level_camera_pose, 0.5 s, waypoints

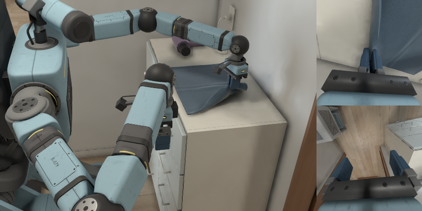R 12 647 838, 0 100 0, -18 0 98, 94. L 317 786 1348, -1 100 0, -41 0 91, 8. Camera 1729, 1 55 83, 100 -2 0
R503662460500600500482500598094 L579696587499600500459500591008

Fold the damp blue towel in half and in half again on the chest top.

L586707580500600500480500598002
